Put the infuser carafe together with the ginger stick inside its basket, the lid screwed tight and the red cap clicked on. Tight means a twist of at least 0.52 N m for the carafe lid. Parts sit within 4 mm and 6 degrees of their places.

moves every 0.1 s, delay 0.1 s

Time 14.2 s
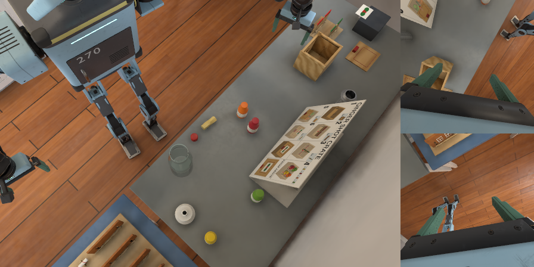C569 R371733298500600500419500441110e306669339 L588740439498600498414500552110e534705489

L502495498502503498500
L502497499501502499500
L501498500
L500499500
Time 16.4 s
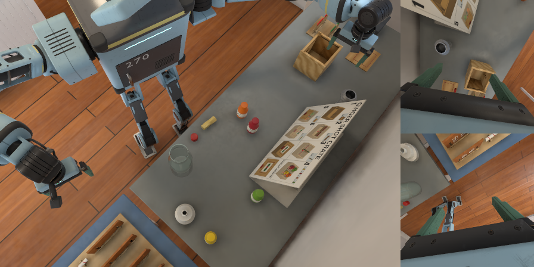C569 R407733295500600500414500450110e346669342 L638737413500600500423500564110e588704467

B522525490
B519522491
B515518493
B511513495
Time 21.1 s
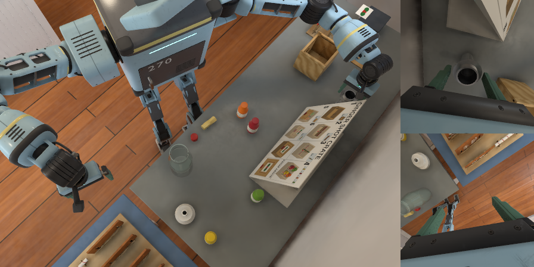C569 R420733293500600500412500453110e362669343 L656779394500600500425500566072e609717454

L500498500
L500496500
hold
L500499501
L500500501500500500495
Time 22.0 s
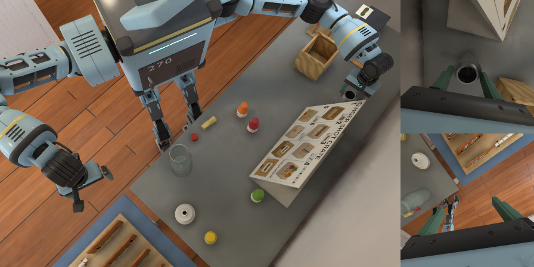C569 R420733293500600500412500453110e362669343 L656778394500600500425500566062e609716454

hold
L500500500500500500495
hold
L500500500500500500495
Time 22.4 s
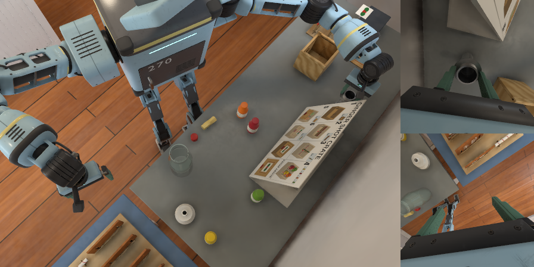C569 R420733293500600500412500453110e362669343 L656778394500600500425500566052e609716454

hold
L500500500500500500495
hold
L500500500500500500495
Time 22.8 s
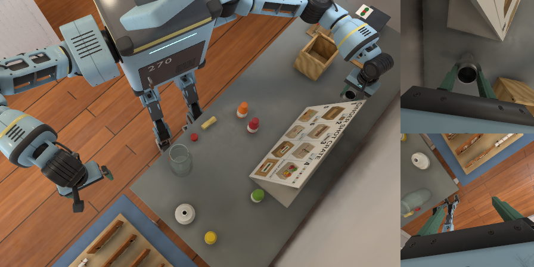C569 R420733293500600500412500453110e362669343 L656778394500600500425500566045e609716454

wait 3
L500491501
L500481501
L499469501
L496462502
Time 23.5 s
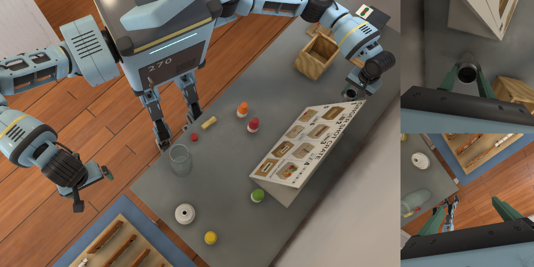C569 R420733293500600500412500453110e362669343 L656774394500600500425500566045e609715455

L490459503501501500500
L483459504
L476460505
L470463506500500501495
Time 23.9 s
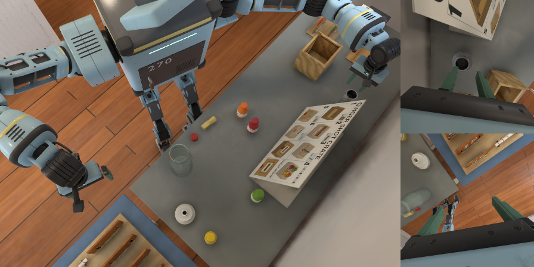C569 R420733293500600500412500453110e362669343 L652757395501600500426500567040e609710459

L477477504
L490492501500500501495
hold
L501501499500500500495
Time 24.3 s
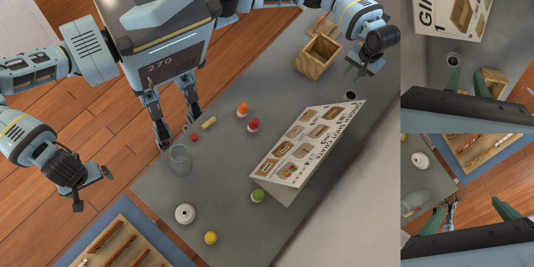C569 R420733293500600500412500453110e362669343 L643746397500600500426500567030e609708464

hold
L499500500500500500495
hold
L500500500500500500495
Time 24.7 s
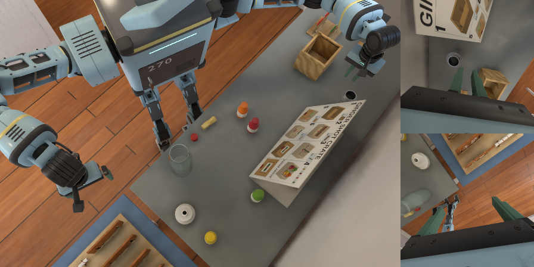C569 R420733293500600500412500453110e362669343 L643746397500600500426500567020e609708464

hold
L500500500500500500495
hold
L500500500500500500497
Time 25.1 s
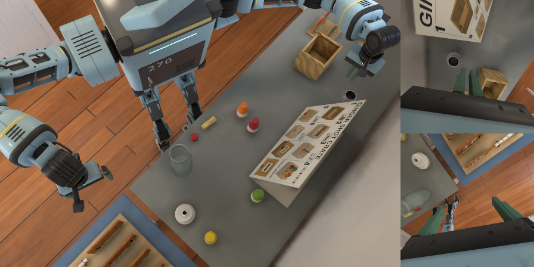C569 R420733293500600500412500453110e362669343 L643746397500600500426500567010e609708464

hold
L501501500500500500540
L503504499
L506508499500500500540
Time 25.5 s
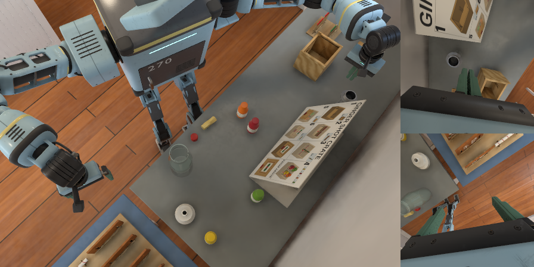C569 R420733293500600500412500453110e362669343 L643746397500600500426500567006e609708464

L509513498500500500531
L512517498500500500525
L513519497
L514520497500500500508
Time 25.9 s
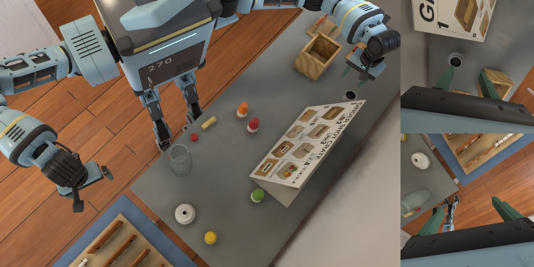C569 R420733293500600500412500453110e362669343 L647752396500600500426500567060e609709462

L515520497
L514520498500500500507
L513521497
L511522498500499499500
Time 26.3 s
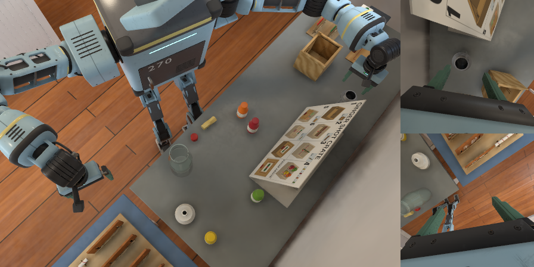C569 R420733293500600500412500453110e362669343 L653760395500600500426500567075e609712457

L507523498
L504524499
L502523499
L501520500
